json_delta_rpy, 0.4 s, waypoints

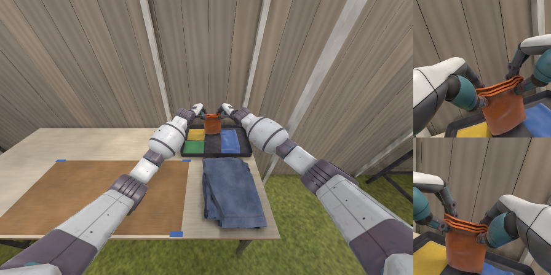R 951 -88 1002, 41 39 -82, 90 0 44, 4, tips 21 50 154, 30 73 156, 6 75 154. L 950 12 1002, 41 -39 -82, -90 0 -45, 3, tips 21 -48 154, 30 -71 156, 6 -71 155. Base. Head 0 42. Camera 122 0 1548, 74 0 -67, 0 -100 0

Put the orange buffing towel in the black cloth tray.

{"right": {"position": {"x": -107.2, "y": -3.8, "z": -112.3}, "rotation": {"roll": 0.1, "pitch": 6.0, "yaw": -0.1}, "grip": 0.00, "thumb": {"thumb_x": 1.3, "thumb_y": 17.8, "thumb_z": -6.1}, "index": {"index_x": -1.1, "index_y": -15.9, "index_z": -4.8}, "middle": {"middle_x": 0.2, "middle_y": -2.8, "middle_z": -1.0}}, "left": {"position": {"x": -107.8, "y": -4.7, "z": -111.2}, "rotation": {"roll": -0.1, "pitch": 5.9, "yaw": -0.2}, "grip": 0.00, "thumb": {"thumb_x": 2.6, "thumb_y": -18.4, "thumb_z": -6.7}, "index": {"index_x": -0.7, "index_y": 15.1, "index_z": -5.4}, "middle": {"middle_x": 0.2, "middle_y": 4.7, "middle_z": -2.0}}, "base": {"forward": -0.1, "left": 0.2, "turn_left": 0.0}, "head": {"pan": 0.0, "tilt": -0.1}}
